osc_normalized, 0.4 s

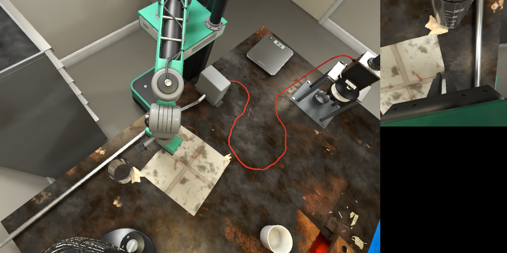R 515 442 873, 1 1 -100, 16 -99 0, 12. Camera 657 576 1579, -36 -17 -92, -70 69 15

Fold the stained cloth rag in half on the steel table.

[0.004, -0.019, 0.001, -0.004, 0.010, 0.001, 0.89]
